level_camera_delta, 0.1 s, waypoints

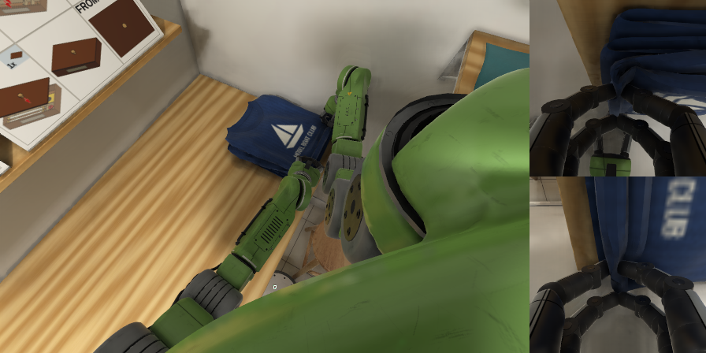R 252 752 628, 1 97 25, -89 -11 45, 2, tips 19 -11 146, 18 7 144, -18 6 144, -18 -5 143. L 151 744 430, 31 64 70, -90 -4 44, 1, tips 18 9 145, 18 -8 145, -18 -6 144, -18 5 144. Base. Camera 1626, 0 89 46, 100 0 0

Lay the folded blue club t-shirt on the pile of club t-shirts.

R501501500500500500498t500514493i500484492m500486493r500514493 L501501500500500500499t500488495i500517491m500515492r500485492 B500500500
